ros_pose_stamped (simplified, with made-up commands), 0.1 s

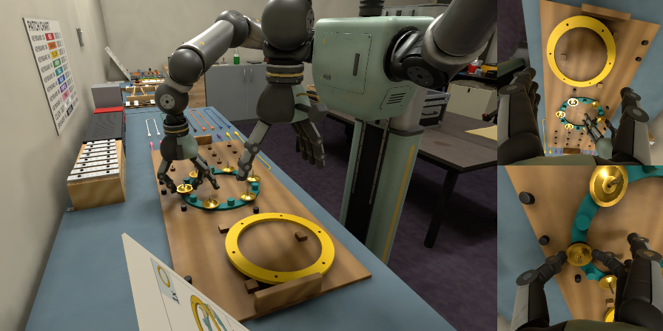R 631 8 859, -3 0 -100, -98 18 3, 37, tips 0 -29 145, 23 78 145, 0 25 146, -23 81 144. L 510 280 1013, 0 0 -100, 100 0 0, 126, tips 0 76 145, 23 -74 147, 0 -74 147, -23 -74 147. Base. Camera 769 685 1239, -39 -81 -43, -90 44 0
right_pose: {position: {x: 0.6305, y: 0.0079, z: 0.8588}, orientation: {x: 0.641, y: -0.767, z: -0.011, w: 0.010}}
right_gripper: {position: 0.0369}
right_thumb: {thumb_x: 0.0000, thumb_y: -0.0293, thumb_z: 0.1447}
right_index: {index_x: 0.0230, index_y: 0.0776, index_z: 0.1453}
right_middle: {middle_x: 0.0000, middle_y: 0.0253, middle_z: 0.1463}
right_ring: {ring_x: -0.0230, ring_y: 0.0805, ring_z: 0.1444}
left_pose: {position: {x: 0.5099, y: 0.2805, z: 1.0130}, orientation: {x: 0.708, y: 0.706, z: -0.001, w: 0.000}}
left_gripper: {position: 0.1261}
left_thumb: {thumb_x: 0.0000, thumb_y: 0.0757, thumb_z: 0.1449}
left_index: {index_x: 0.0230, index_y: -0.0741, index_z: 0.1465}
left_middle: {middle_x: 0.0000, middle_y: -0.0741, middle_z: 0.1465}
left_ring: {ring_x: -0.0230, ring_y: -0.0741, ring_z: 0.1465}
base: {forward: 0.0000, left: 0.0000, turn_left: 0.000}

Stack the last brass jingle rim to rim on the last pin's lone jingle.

right_pose: {position: {x: 0.6302, y: 0.0079, z: 0.8559}, orientation: {x: 0.641, y: -0.767, z: -0.011, w: 0.010}}
right_gripper: {position: 0.0222}
right_thumb: {thumb_x: 0.0000, thumb_y: -0.0220, thumb_z: 0.1430}
right_index: {index_x: 0.0230, index_y: 0.0776, index_z: 0.1454}
right_middle: {middle_x: 0.0000, middle_y: 0.0154, middle_z: 0.1439}
right_ring: {ring_x: -0.0230, ring_y: 0.0802, ring_z: 0.1446}
left_pose: {position: {x: 0.5098, y: 0.2806, z: 1.0130}, orientation: {x: 0.708, y: 0.706, z: -0.001, w: 0.000}}
